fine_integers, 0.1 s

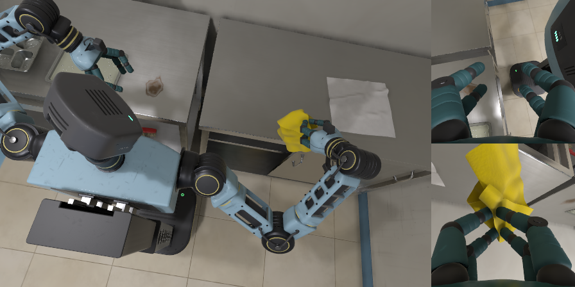R 271 -511 1162, 67 24 -70, -40 91 -7, 0, tips 18 -18 129, 19 -3 128, -19 2 132, -19 -14 131. L 291 57 1212, -7 -62 -78, -98 18 -5, 49, tips 19 33 131, 19 -33 131, -19 -33 131, -19 33 131. Camera -83 -220 1822, 36 -3 -93, 16 -98 9
27120,-51098,116232,-5142,22984,1177,0,1841,-1827,12908,1857,-252,12772,-1857,192,13157,-1857,-1365,13087,29136,5716,121172,16431,-19962,6293,4921,1857,3259,13085,1857,-3282,13092,-1857,-3259,13105,-1857,3283,13118

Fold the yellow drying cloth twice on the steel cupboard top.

29743,-48941,122535,-4946,21934,1475,0,1850,-319,12334,1857,-2327,11287,-1857,-2818,11043,-1857,1681,11386,32557,5009,119564,16774,-19598,6804,4962,1857,3276,13088,1857,-3313,13096,-1857,-3290,13108,-1857,3312,13122
